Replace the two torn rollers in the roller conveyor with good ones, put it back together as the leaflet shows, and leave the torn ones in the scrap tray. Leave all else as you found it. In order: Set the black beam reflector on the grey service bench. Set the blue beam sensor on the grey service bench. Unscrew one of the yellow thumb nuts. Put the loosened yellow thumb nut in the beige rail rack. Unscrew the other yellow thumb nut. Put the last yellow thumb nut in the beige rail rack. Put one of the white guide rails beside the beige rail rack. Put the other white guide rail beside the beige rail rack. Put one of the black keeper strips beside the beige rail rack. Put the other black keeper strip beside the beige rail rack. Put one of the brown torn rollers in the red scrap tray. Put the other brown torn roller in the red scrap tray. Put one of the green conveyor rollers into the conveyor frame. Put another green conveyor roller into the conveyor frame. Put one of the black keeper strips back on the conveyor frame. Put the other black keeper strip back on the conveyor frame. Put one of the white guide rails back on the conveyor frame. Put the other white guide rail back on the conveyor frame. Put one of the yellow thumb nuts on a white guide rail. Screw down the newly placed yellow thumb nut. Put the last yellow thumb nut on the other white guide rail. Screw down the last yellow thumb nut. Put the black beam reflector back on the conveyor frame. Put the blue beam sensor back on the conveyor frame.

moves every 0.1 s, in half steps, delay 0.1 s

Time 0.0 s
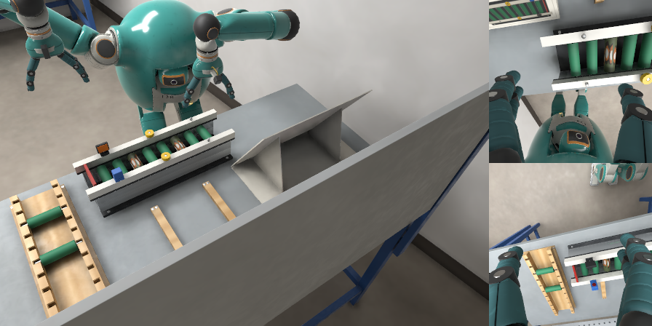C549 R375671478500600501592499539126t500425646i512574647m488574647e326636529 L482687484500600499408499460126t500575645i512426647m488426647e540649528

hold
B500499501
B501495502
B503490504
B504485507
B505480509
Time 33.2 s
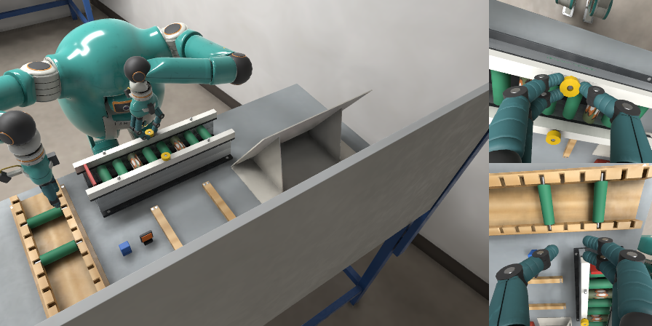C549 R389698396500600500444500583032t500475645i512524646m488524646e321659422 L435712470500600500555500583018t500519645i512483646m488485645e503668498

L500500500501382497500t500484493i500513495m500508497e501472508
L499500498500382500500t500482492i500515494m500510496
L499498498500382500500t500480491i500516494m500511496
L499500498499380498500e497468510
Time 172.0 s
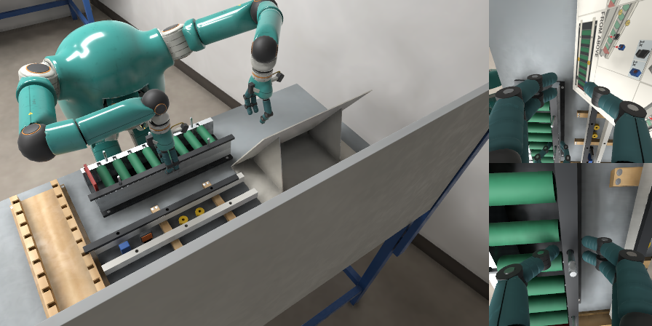C549 R451723447503600495556494417031t500476645i512523646m488524646e382672416 L521698479500600500554500416036t500527645i512475647m488474647e525650553

hold
R500476500t500499500
R500450500
R499432498500506500500
R500428494500518500500e500454511
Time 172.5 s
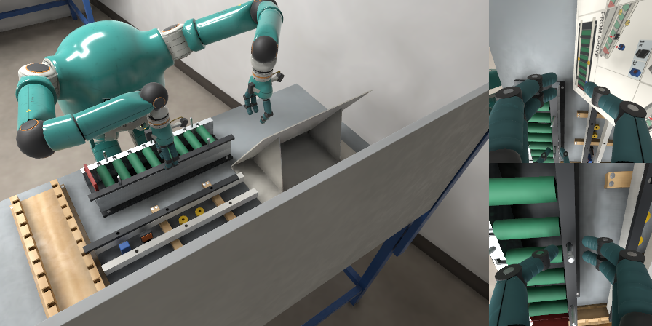C549 R451716447503600495555494417032t500475645i512524646m488524646e382669417 L521698479500600500554500416036t500527645i512475647m488474647e525650553

R503442484502540499500e496462508
R504468475504564499500e495478504
R505492466506582500500e494490500 Le498498501
R505502462506592498500e491492499
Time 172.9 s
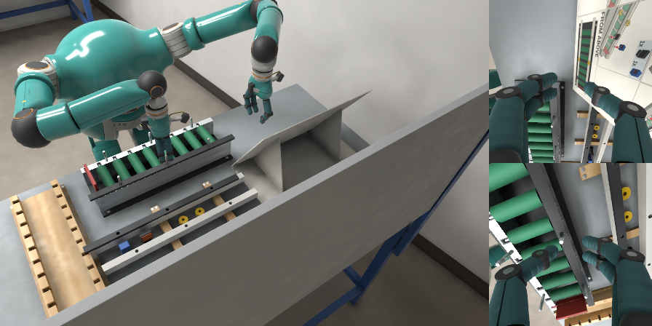C549 R451706443502600496521496402032t500475645i512524646m488524646e382662418 L521698479500600500554500416036t500527645i512474647m488474647e525650553

R504510460504596499500
R504510460504596499500
R505516462504596500500
R505518462503596501500
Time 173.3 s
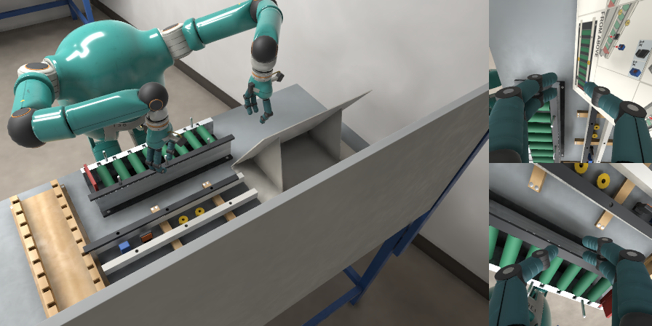C549 R453708433500600499443500418032t500475645i512524646m488524646e380661418 L521698479500600500554500416036t500527645i512475647m488474647e525649553

R503520463503596501500
R502518461503596501500e496498500
R504520460501596502500
R505518462501596502500
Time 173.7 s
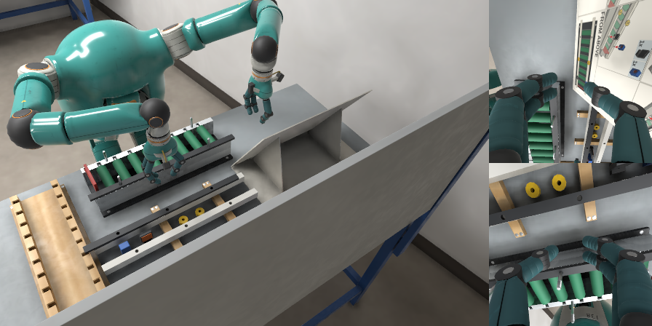C549 R453712425499600501403499477032t500475645i512524646m488524646e380662417 L521698479500600500554500416036t500527645i512475647m488474647e525649553

R505522462501596504500
R504522460501596504500
R505522462501596504500
R504520464500594504500
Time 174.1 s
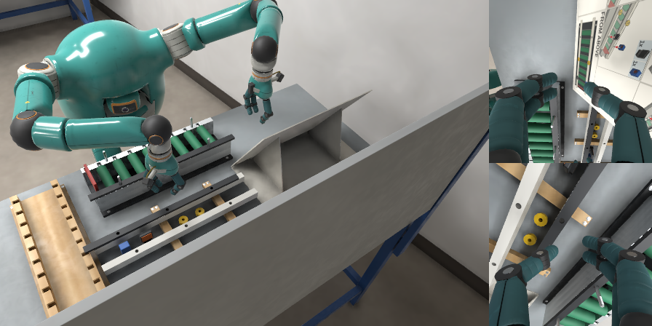C549 R454717417498600504409496540032t500475645i512524646m488524646e381663417 L521698479500600500554500416036t500527645i512475647m488474647e525649553

R503516469500580504500
R504512475499562503500
R501508487499536503500
hold
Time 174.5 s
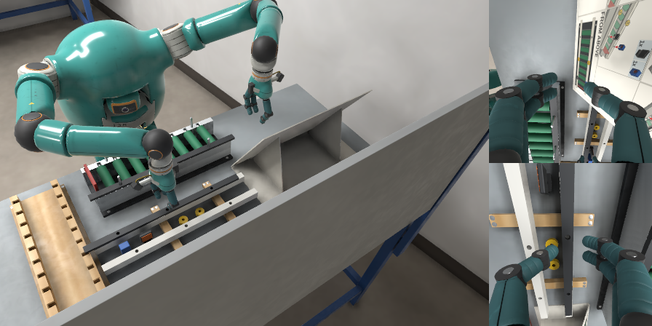C549 R455720411497600505444494583032t500475645i512524646m488524646e383665418 L521698479500600500554500416036t500527645i512475647m488474647e525649553

R500500500
hold
R500502500
R501520497e496502500
R501538497
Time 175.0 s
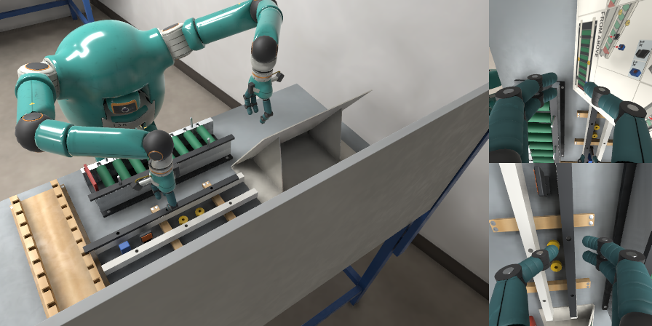C549 R455721411496600505445494583032t500475645i512524646m488524646e383665418 L521698479500600500554500416036t500527645i512475647m488474647e525649553

R499544498
R500540500t500503500i500497500m500496500
R500532500t500510500i500490500m500490500
R500518500t500507499i500495499m500495499
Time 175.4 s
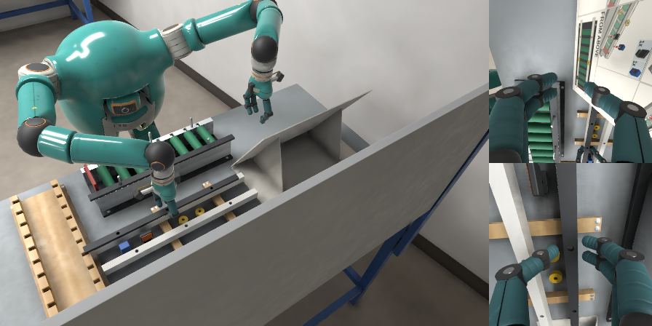C549 R455730411496600505445494583029t500476645i512522646m488522646e383668417 L521698479500600500554500416036t500527645i512475647m488474647e525650553

Rt500500501i500498500m500498500
Rt500503501i500496500m500496500
Rt500510497i500492498m500492498
Rt500523489i500483493m500483493
